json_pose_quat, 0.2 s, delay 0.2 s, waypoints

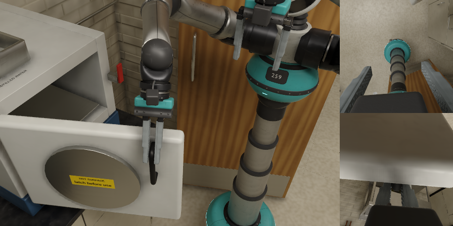R 580 -153 1362, 46 19 -87, -38 92 0, 14. L 339 -20 1531, 0 0 -100, 0 -100 0, 80. Camera 968 117 1917, -65 -37 -67, -49 87 0
{"right": {"position": [0.580, -0.153, 1.362], "rotation": [0.254, -0.188, 0.948, 0.050], "gripper": 0.014}, "left": {"position": [0.339, -0.020, 1.531], "rotation": [0.001, -1.000, 0.000, 0.000], "gripper": 0.080}}

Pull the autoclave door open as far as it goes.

{"right": {"position": [0.580, -0.149, 1.362], "rotation": [0.256, -0.190, 0.946, 0.053], "gripper": 0.028}, "left": {"position": [0.339, -0.018, 1.531], "rotation": [0.000, -1.000, 0.000, 0.000]}}
